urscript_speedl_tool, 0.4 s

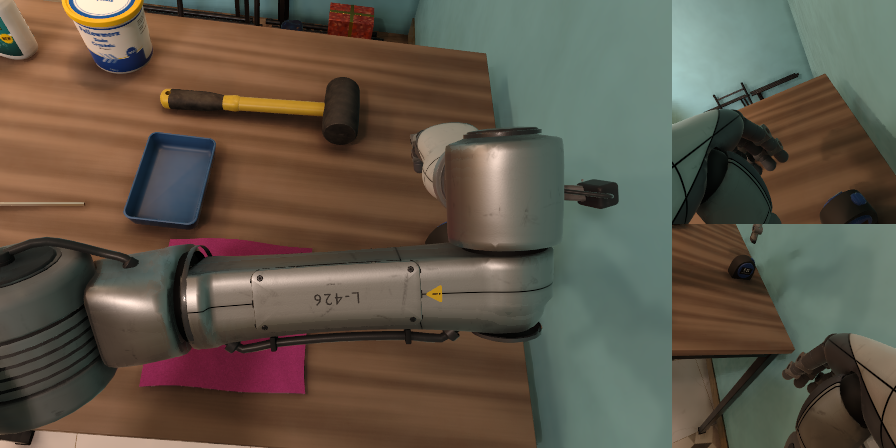R 64 472 -145, 0 100 0, 75 0 66, 104, tips 9 -10 133, 25 112 135, 7 113 135, -11 113 131. L 179 462 293, 18 98 2, 12 0 -99, 85, tips 10 0 134, 25 -101 135, 6 -102 135, -11 -103 131. Camera 1414, 8 87 48, 100 -9 0

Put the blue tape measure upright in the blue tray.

speedl(in_tool([0.000, 0.000, 0.000, 0.00, 0.00, 0.00]), a=5) # right
rq_move(0) # right
set_thumb([0.000, 0.000, 0.000]) # right
set_index([0.000, 0.000, 0.000]) # right
set_middle([0.000, 0.000, 0.000]) # right
set_ring([0.000, 0.000, 0.000]) # right
speedl(in_tool([0.090, -0.005, 0.065, 0.04, 0.04, -0.15]), a=5) # left
rq_move(45) # left
set_thumb([0.000, 0.000, 0.000]) # left
set_index([0.000, 0.000, 0.000]) # left
set_middle([0.000, 0.000, 0.000]) # left
set_ring([0.000, 0.000, 0.000]) # left
